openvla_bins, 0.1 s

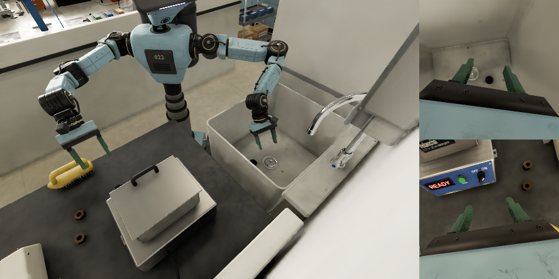R -386 67 670, 37 87 33, -78 48 -39, 74. L 267 19 910, 33 87 37, -92 38 -6, 66. Camera 1554, -2 -65 -76

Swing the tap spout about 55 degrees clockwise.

128 128 128 128 128 128 171 129 120 109 119 127 119 153
